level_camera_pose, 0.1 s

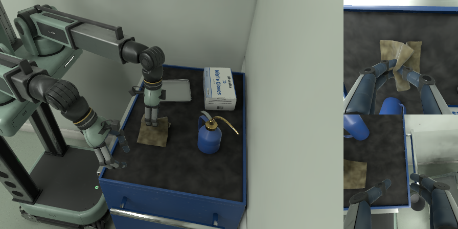R -147 620 470, 49 87 -9, -19 0 -98, 40, tips 0 -29 145, 12 28 147, -12 28 147. L -65 672 668, -2 100 -9, 19 9 98, 0, tips 0 0 143, 12 -13 146, -12 -14 145. Camera 733, 0 69 72, 100 0 0
R463655367549587491481500402040t500500500i500500500m500500500 L484668417498600491519509598000t500500500i500500500m500500500

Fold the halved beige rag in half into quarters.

R463655367549587491481500402041i500501500m500501500 L484658417495597476519524595000t500489494i500510496m500508497
